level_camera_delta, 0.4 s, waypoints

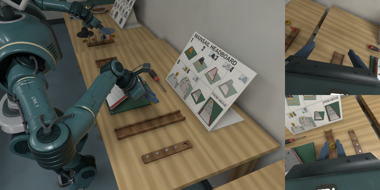R 41 521 622, 67 71 21, 30 0 -95, 23. L -230 511 1259, 60 71 37, 52 0 -85, 110. Base. Camera 1541, 0 63 77, 100 0 0

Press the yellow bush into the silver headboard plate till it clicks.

R457539650498474505478 B500500500
